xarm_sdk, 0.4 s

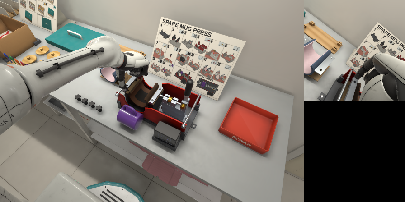R 638 127 146, 0 1 -100, 100 1 0, 62, tips 22 10 177, 21 125 178, 9 62 94, -14 58 84, -30 58 76. Base. Camera 223 -234 730, 50 31 -81, 51 -86 -2
arm.set_servo_cartesian([637.5, 127.1, 145.7, 180.0, -0.3, 90.5])
arm.set_gripper_position(389)
arm.move_thumb(21.6, 9.9, 176.6)
arm.move_index(21.4, 125.2, 178.1)
arm.move_middle(9.2, 62.0, 93.9)
arm.move_ring(-13.5, 57.7, 84.5)
arm.move_little(-30.1, 57.7, 76.2)
base.move(0.0, 0.0, 0.0)

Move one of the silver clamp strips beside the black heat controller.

arm.set_servo_cartesian([637.5, 127.5, 168.6, 180.0, -0.3, 90.6])
arm.set_gripper_position(298)
arm.move_thumb(22.4, 30.5, 175.5)
arm.move_index(22.5, 104.7, 177.9)
arm.move_middle(9.2, 63.0, 89.9)
arm.move_ring(-14.5, 58.7, 80.5)
arm.move_little(-30.1, 58.7, 73.2)
base.move(-0.2, 0.1, 0.0)
